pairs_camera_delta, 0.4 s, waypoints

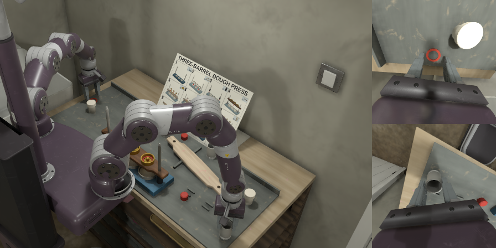R 138 340 1390, -4 76 65, -99 -12 9, 40. L -444 -140 1945, -4 76 65, -74 41 -53, 49. Base. Camera 1226, 4 -76 -65

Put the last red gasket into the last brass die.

R: position x=+0 y=+0 z=+0 grip=-4 | L: position x=+0 y=+20 z=+18 rotation rx=+0.5 ry=+0.2 rz=-0.2
